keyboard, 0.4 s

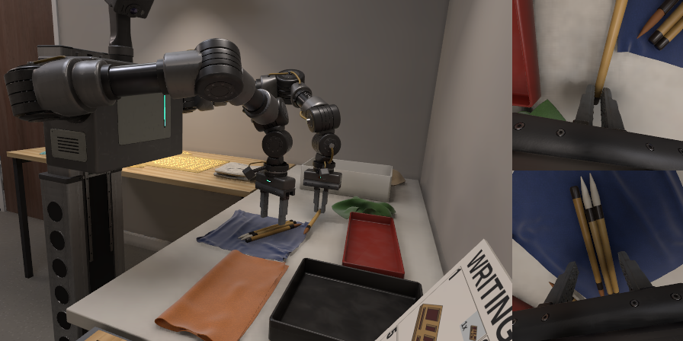R 64 332 903, 0 100 0, -66 0 75, 60. L 221 343 1031, 0 100 0, -92 0 38, 11. Base. Camera 1161, 1 22 98, 100 -5 0

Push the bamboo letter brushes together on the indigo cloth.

R> f3 w2 L> x5
